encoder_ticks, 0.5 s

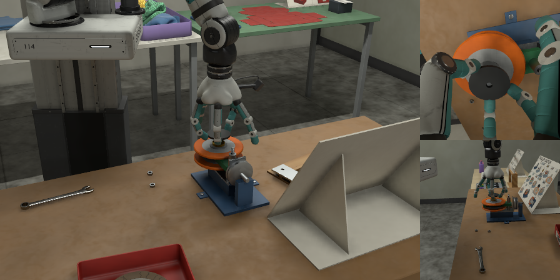R joints -58 39 107 0 34 100, 334 437 131, 0 0 -100, 75 -67 0, 51, tips 0 -35 146, 89 -29 145, 20 26 147, -20 26 146, -89 -29 145. Torso joints 861. Camera 1439 381 664, -89 3 -45, 3 100 1
1389,2495,3262,2045,2434,3184,51,0,-35,146,89,-29,145,20,26,147,-20,26,146,-89,-29,145,861

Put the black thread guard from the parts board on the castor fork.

1389,2507,3260,2045,2424,3185,36,0,-24,143,89,-29,145,15,18,143,-14,19,143,-89,-29,145,861
